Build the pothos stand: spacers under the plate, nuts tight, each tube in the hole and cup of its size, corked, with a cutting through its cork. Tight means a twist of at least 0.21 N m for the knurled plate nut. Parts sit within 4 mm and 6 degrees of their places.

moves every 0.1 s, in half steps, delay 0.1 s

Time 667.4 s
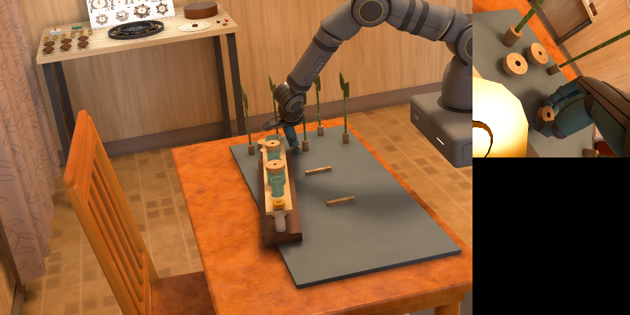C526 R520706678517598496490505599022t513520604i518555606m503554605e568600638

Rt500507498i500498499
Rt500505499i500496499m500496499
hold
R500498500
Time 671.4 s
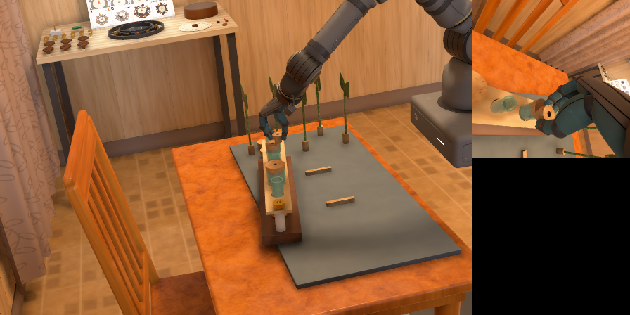C526 R506670622512598515415503553020t513522604i518556605m503554606e586578624

R482512451500472502500
R489514467500480502500
R493516477500486500500t499506499m501497499
R498512488
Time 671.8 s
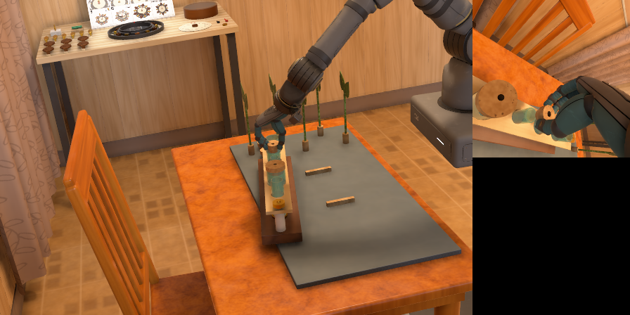C526 R503673614509598517408502538020t513522604i518556605m503554606e584580622

R499510494
R500506500
hold
hold
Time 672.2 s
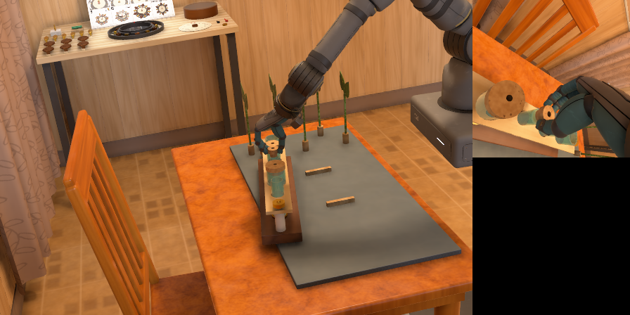C526 R503674613509598517407502536020t512522604i518555605m504554606e583581621

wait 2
R502500502498500502500
hold
R502502502496500501500
hold
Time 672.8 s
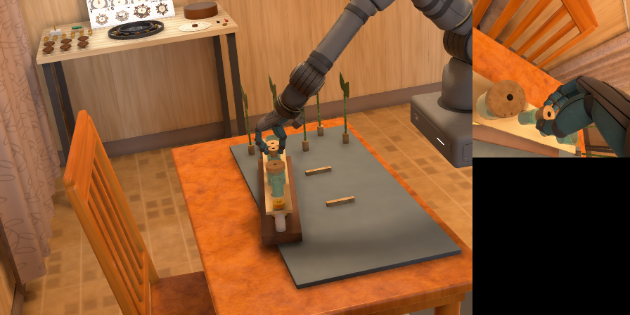C526 R503675613508598516407501536020t512522604i518555605m504554606e583581621

hold
R500500502500500500500
hold
Rt501507498
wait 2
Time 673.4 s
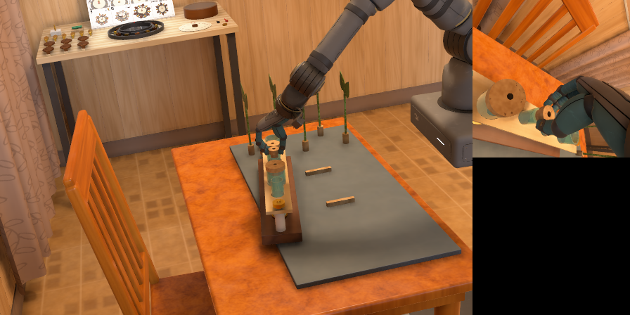C526 R504675613508598516407502536020t512522604i518555605m504554606e583581622

R500502502
R500504502
R500506502
R500506502
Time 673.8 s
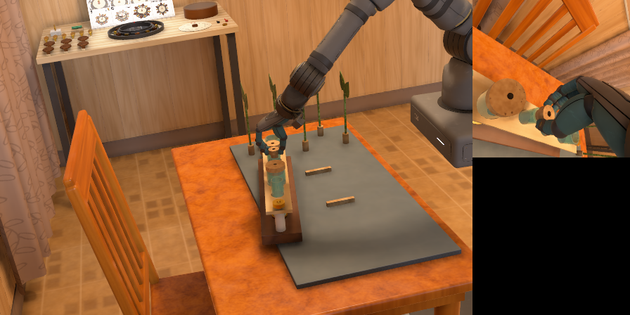C526 R504675613508598516407502536020t513523604i518555605m504554606e583581621

R500506502
R500506500t501507499i499497499
Rt501508499i499496499m500496499
Rt501507499
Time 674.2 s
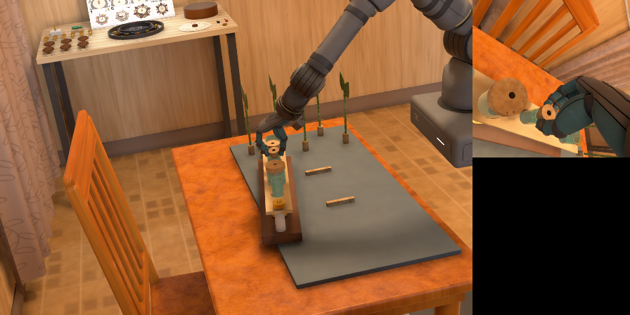C526 R504676613508598516407502536019t513523604i518556605m504554606e583581621

Rt500506499i500497500m500497499
Ri500497499
R500500502
hold
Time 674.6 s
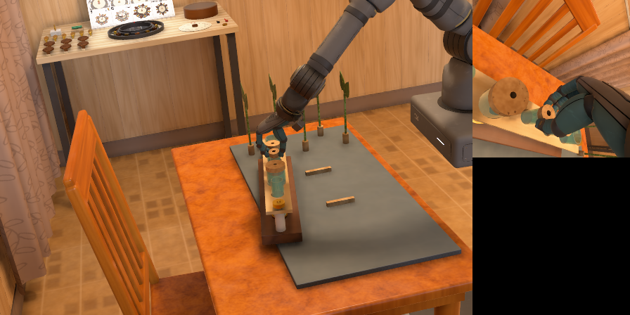C526 R504676613508598516407502536019t514523605i518556605m503554606e583581621

hold
hold
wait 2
R499500504
hold
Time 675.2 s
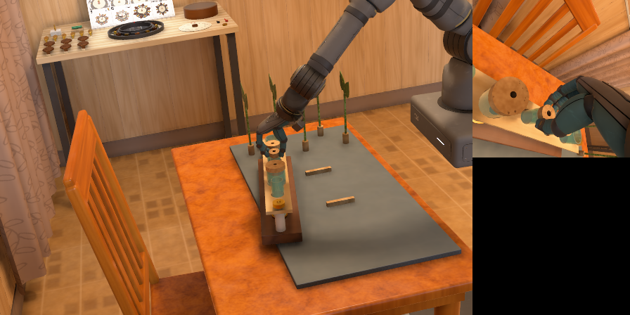C526 R504677613508598516407502536019t513523605i518556605m503554606e583581621

R498504502
R500504500
R500506500
hold
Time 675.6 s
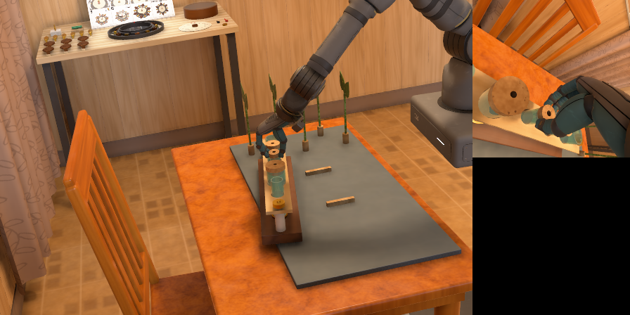C526 R504677613508598516407502536019t513523605i518556605m503554606e583581621

hold
hold
Rt499504499i500498500
Rt500501500i500499500m500499500
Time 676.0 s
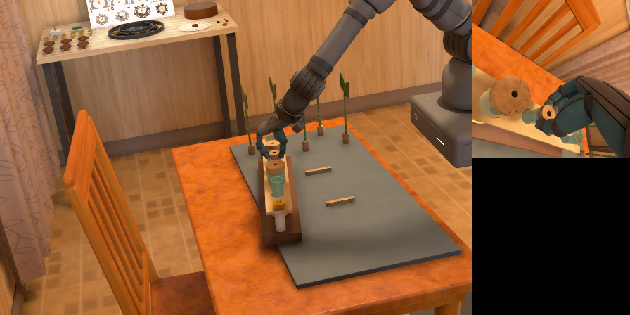C526 R504678613508598516407502536019t513523605i518556605m503554606e583582621

Rt500499500i500501500m500501500
Rt500499500m500502500
Rt500498500i500502500m500502500
Rt500498500i500503500m500503500
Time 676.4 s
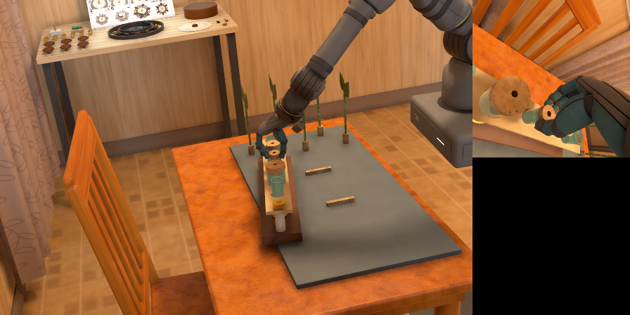C526 R504678613508598516407502536022t513521605i518557605m503555606e583582621

Rt500495500i500506500m500507500
Rt500494499i500507500m500509499
Ri500504500
Rt500497500m500503500
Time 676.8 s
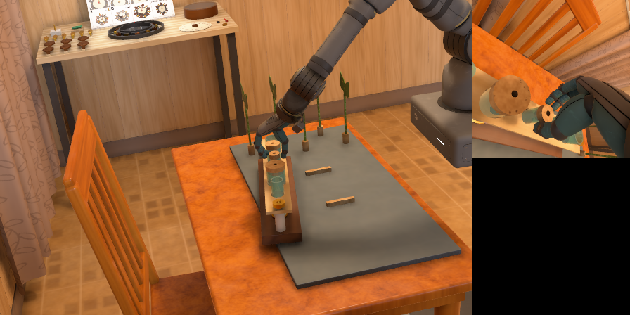C526 R504678613508598516407502536035t513516604i518563605m503563605e583582621

Ri500501500
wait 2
R500496502
R500490502
R500482502
R501474504500502500500e512488500
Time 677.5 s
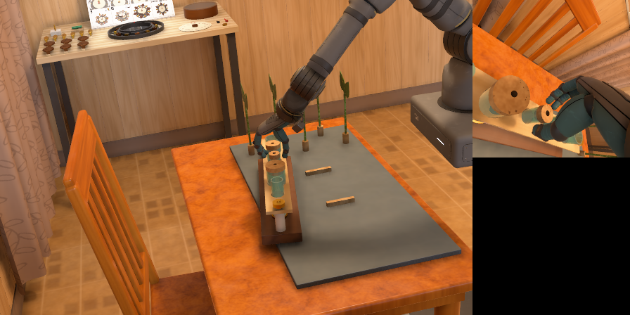C526 R504677613508598516407502536038t513514605i518565605m503565606e583581621

R499468515498508500500
R499468527496516503500
R499472545495524503500
R501478557493532504500
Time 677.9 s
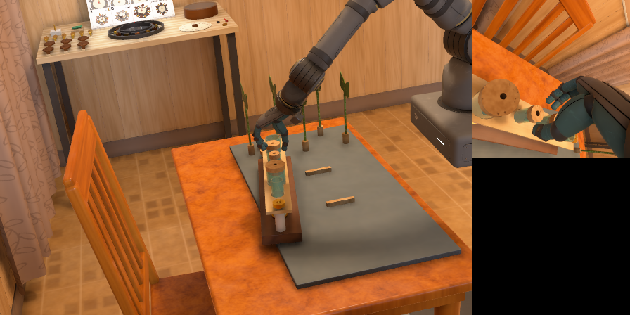C526 R504672615508599515408502540038t513514605i518565605m503565606e585579622

R502486567491538504500
R500490571491542506500
R501492573491542506500
R501492573493542507500
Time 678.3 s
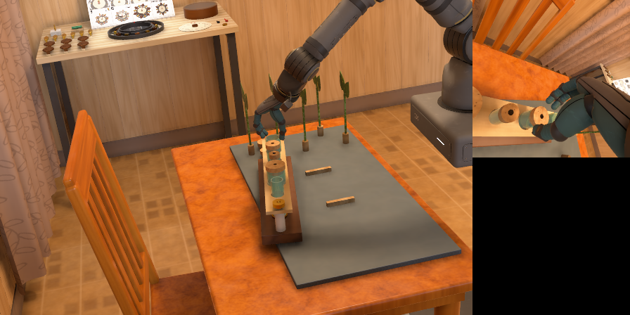C526 R504669625508599508419502558038t513514605i518565605m503565606e586578625

R503490573493542507500
R503490575493542507500t500501500
R501492575493542507500
R499498576495540507500
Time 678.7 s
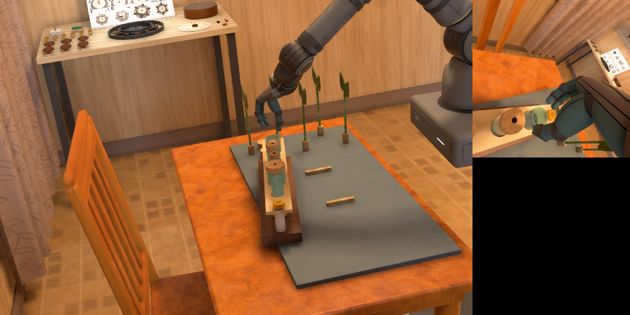C526 R504668637505600502436502577038t513514605i518565605m503565606e586577628

R495504577497538507500
R494508579497538507500e481516508
R491512577497538507500
R489514578499538506500
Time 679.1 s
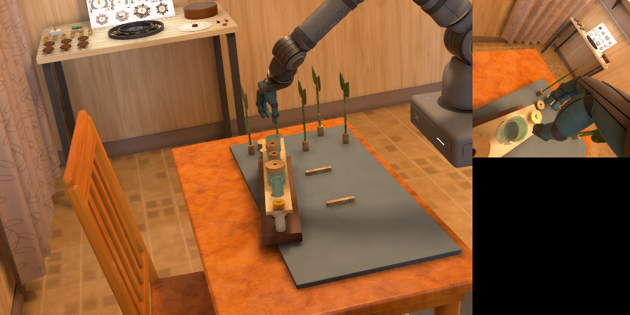C526 R504668650501600498456502590037t513515605i518565605m503565606e583579631

R489518578501536504500
R489522578501534504500
R490528571501530504500
R490538561499526504500
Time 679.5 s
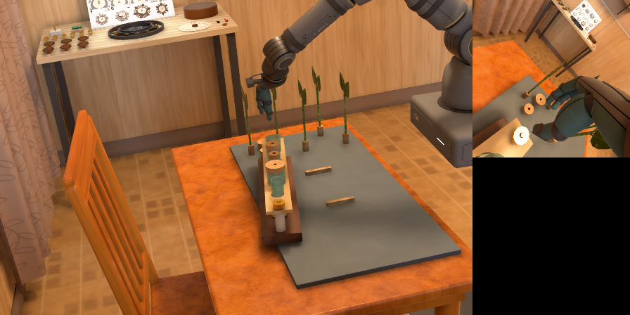C526 R502671664497600498477501597037t513515605i518565605m503565606e579583633

R494550548501518504500
R495558538500512502500
R497564525
R496566519
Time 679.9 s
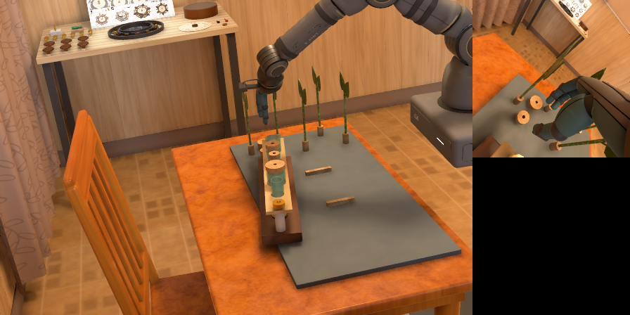C526 R500679673495600499489501599037t513515605i518565605m503565606e573590636

R495570517e473544499
R493572518
R495566515
R498558513
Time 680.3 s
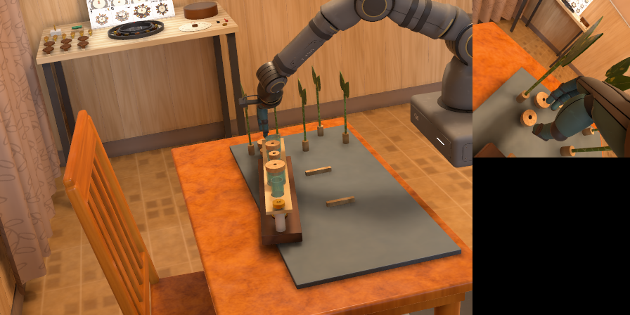C526 R500691676495600499490501600037t513515605i518565605m503565606e568597637

R500542510
R500530508
R499516504
hold
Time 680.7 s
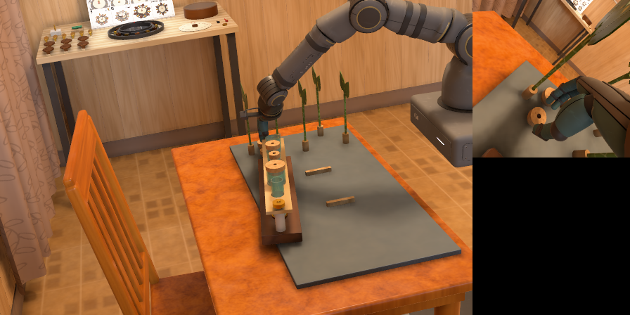C526 R499700678495600499490501600037t513515605i518565605m503565606e566603638

hold
hold
R500502500
R500506500
R500512500
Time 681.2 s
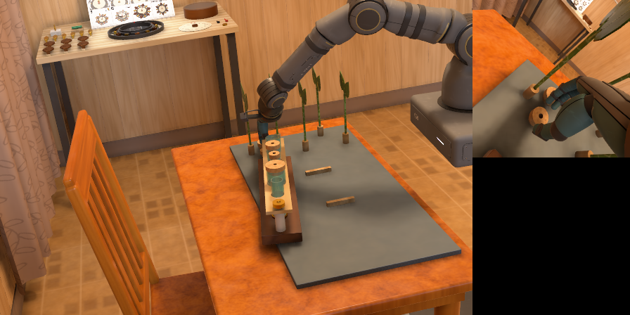C526 R499701678495600499490501600037t513515605i518565605m503565606e566604638

R500518500
R498520500
R498520500
R498516500
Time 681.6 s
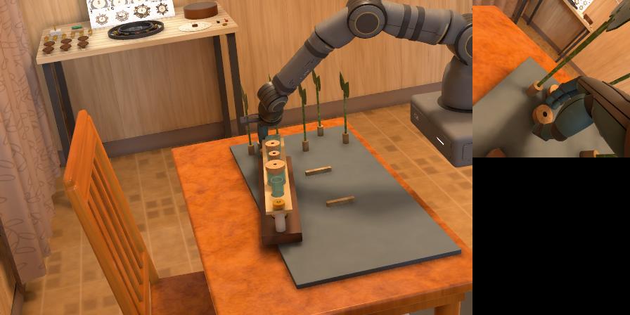C526 R499704678495600499490501600037t513515605i518565605m503565606e565606638

R500510500
R500508500
hold
Ri500499500m501501500
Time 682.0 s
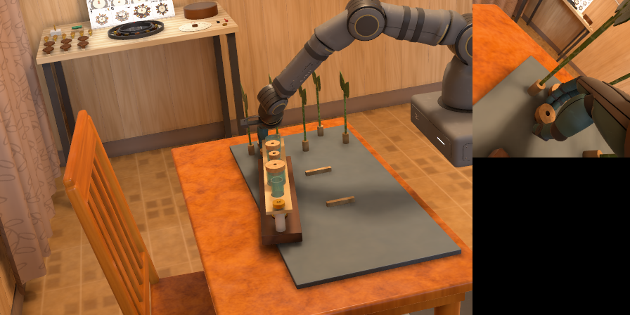C526 R499705678495600499490500600037t513515605i518565605m503563605e564607638

R500508502498500500500
hold
Rm500503501
R500506502m500504501
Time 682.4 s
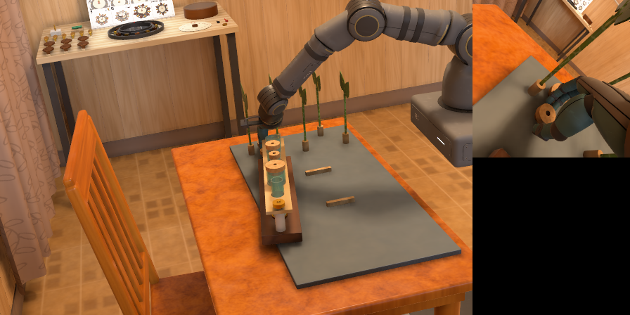C526 R499705678494600500490500600035t513515605i518564605m504561604e564608638

Rm500505501
hold
R500508502m500505501
R503510504m500505502
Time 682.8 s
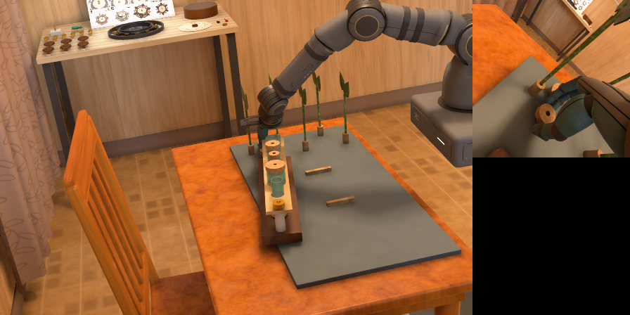C526 R499705678494600500490500600036t513515605i518564605m503563605e564608638

Rm500505502
hold
hold
Rm500505501
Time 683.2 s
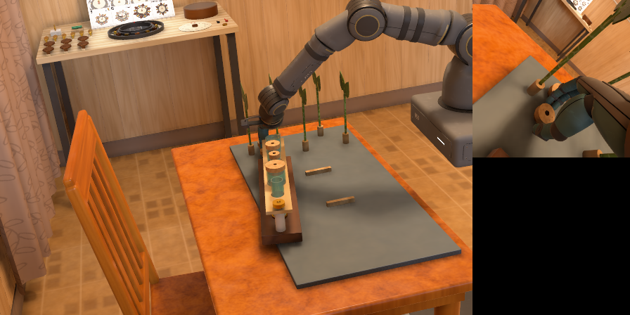C526 R499705678494600500490499600036t513515605i518564605m503564605e564608638

hold
hold
R500512502
R500514502
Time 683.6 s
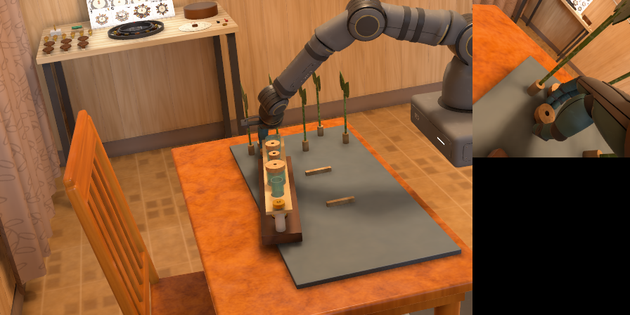C526 R499705678494600500490499600037t513515605i518564605m504565605e564608638

Rm500503501
Rm500502501
hold
hold
Rt500505500i500496500m500496500
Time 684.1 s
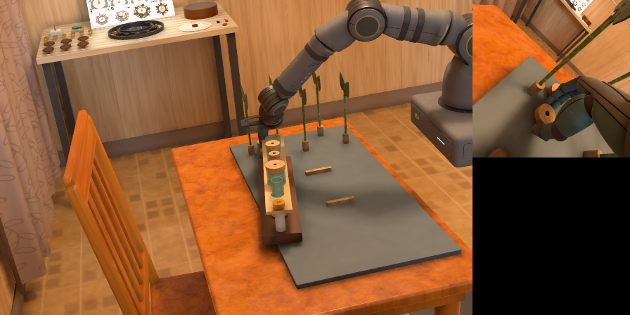C526 R499705678494600501490499600037t513515605i518564605m503565605e564608637

Rm500495500
Rt500505500i500496500m500495500
Rt500504500i500496501m500497501
Rt499500500m500503501
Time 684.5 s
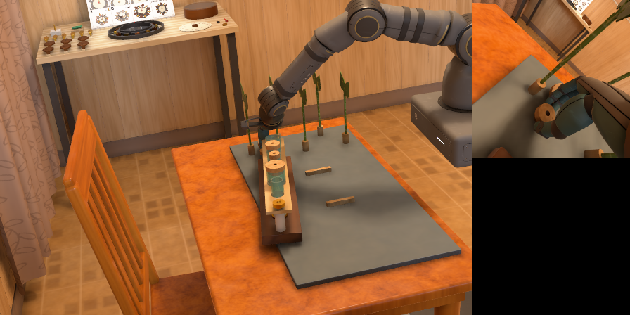C526 R499706678494600500490499600027t513518605i518560605m503557604e564608638

Ri500495500
Rt500503499i500498499m500502500
Rt501508499i500497499m500500501
Rt501513498i500495499m500499501
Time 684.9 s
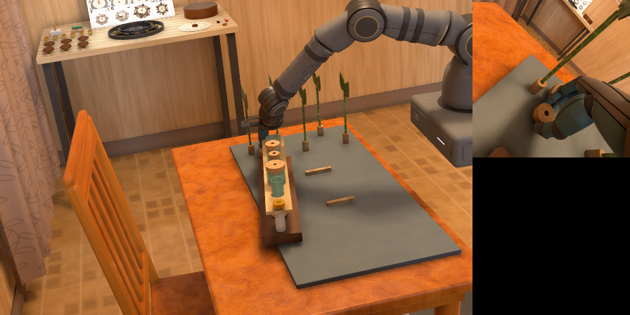C526 R499706678495600499490500600026t513517605i518557606m503554604e564608638

Ri500494499
Rt501512497
hold
R501502504
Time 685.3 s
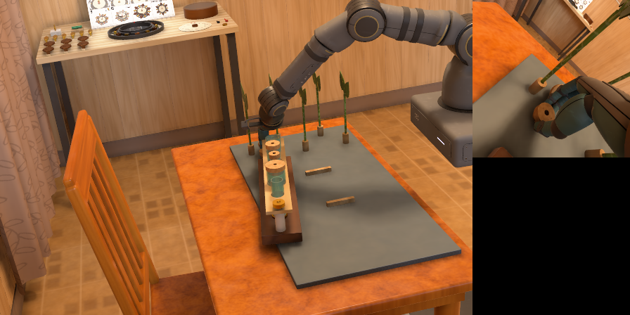C526 R499706678495600499490500600024t513519605i518557606m503553605e564608638

R501500506
R501494506
R501484504
R500476502
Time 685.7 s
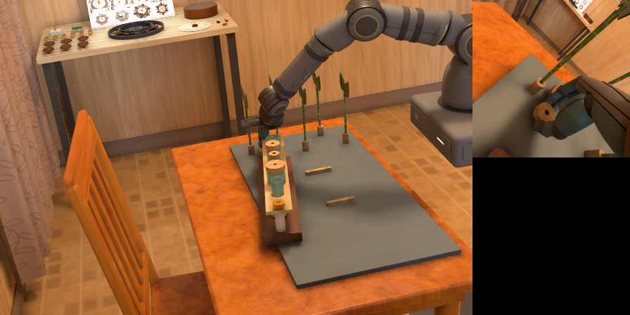C526 R499706678495600499490500600024t513519604i518557606m503554605e564608638

R500472500t500510498i499493498m500497499
R502474500
R502480500
R500486500
